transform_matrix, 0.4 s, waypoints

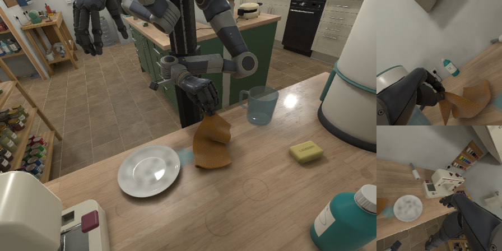R 518 62 365, 0 0 -100, 100 0 0, 96, tips 15 -12 123, 21 106 124, 4 106 125, -13 107 122, -28 104 102. L 450 291 125, 30 57 -77, -45 -62 -64, 0, tips 14 -38 125, 22 -52 126, 9 -55 128, -11 -42 119, -28 -49 109. Camera 917 421 487, -70 -31 -65, -33 94 -10
right matrix: 0.000 1.000 -0.002 0.518 1.000 0.000 -0.002 0.062 -0.002 -0.002 -1.000 0.365; gripper: 0.096; thumb: 0.015 -0.012 0.123; index: 0.021 0.106 0.124; middle: 0.004 0.106 0.125; ring: -0.013 0.107 0.122; little: -0.028 0.104 0.102
left matrix: 0.840 -0.450 0.302 0.450 -0.537 -0.622 0.569 0.291 -0.069 -0.640 -0.765 0.125; gripper: 0.000; thumb: 0.014 -0.038 0.125; index: 0.022 -0.052 0.126; middle: 0.009 -0.055 0.128; ring: -0.011 -0.042 0.119; little: -0.028 -0.049 0.109

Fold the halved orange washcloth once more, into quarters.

right matrix: 0.000 1.000 -0.001 0.518 1.000 0.000 -0.001 0.062 -0.001 -0.001 -1.000 0.366
left matrix: 0.830 -0.407 0.383 0.422 -0.558 -0.568 0.606 0.252 -0.029 -0.716 -0.698 0.087; thumb: 0.021 -0.083 0.100; index: 0.019 -0.029 0.114; middle: 0.005 -0.037 0.119; little: -0.028 -0.050 0.109
